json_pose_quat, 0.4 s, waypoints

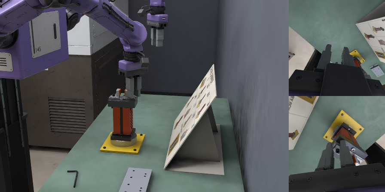R 460 5 205, 0 1 -100, -59 -80 0, 18. L 459 338 331, 0 0 -100, 72 -69 0, 28. Base. Camera 838 -1147 593, -27 91 -31, 96 28 0
{"right": {"position": [0.460, 0.005, 0.205], "rotation": [0.003, -0.950, 0.312, 0.000], "gripper": 0.018}, "left": {"position": [0.459, 0.338, 0.331], "rotation": [0.001, 0.919, 0.393, -0.002], "gripper": 0.028}, "base": [0.000, 0.000, 0.000]}

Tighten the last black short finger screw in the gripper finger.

{"right": {"position": [0.462, 0.009, 0.205], "rotation": [-0.001, -0.990, 0.138, 0.001], "gripper": 0.023}}
